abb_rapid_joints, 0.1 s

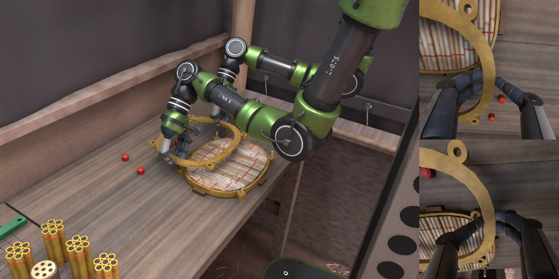R joints -5 1 99 39 -91 105, 474 -114 68, 0 0 -100, -10 -100 0, 15, tips 0 -16 144, 12 16 145, -12 16 146. L joints -19 7 92 -41 -104 -88, 497 152 69, 0 0 -100, 15 99 0, 16, tips 0 17 145, 12 -17 146, -12 -16 146. Torso joints 700. Base. Camera 63 909 675, 34 -78 -53, -90 -43 5
T_ROB_R: MoveAbsJ [-5.4,0.9,99.5,39.1,-90.9,104.8], vmax, fine, tool0;
T_ROB_R: g_MoveTo 15.0;
T_ROB_R: Set_thumb [0.0,-15.8,144.3];
T_ROB_R: Set_index [11.5,16.3,145.5];
T_ROB_R: Set_middle [-11.5,16.1,146.0];
T_ROB_L: MoveAbsJ [-18.9,7.1,92.3,-40.6,-103.7,-88.1], vmax, fine, tool0;
T_ROB_L: g_MoveTo 16.2;
T_ROB_L: Set_thumb [0.0,17.0,144.6];
T_ROB_L: Set_index [11.5,-16.9,146.4];
T_ROB_L: Set_middle [-11.5,-15.6,145.9];
Set_torso [700.2];
Set_base [0.0,0.0,0.0];

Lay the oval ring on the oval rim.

T_ROB_R: MoveAbsJ [-6.6,-4.2,104.7,38.9,-90.5,106.0], vmax, fine, tool0;
T_ROB_R: g_MoveTo 0.3;
T_ROB_R: Set_thumb [0.0,-7.2,141.2];
T_ROB_R: Set_index [11.5,9.4,143.4];
T_ROB_R: Set_middle [-11.5,8.0,143.1];
T_ROB_L: MoveAbsJ [-19.9,1.9,98.4,-40.7,-105.2,-88.1], vmax, fine, tool0;
T_ROB_L: g_MoveTo 1.0;
T_ROB_L: Set_thumb [0.0,9.0,141.8];
T_ROB_L: Set_index [11.5,-9.6,144.2];
T_ROB_L: Set_middle [-11.5,-9.9,143.9];
Set_base [0.0,-0.1,0.0];
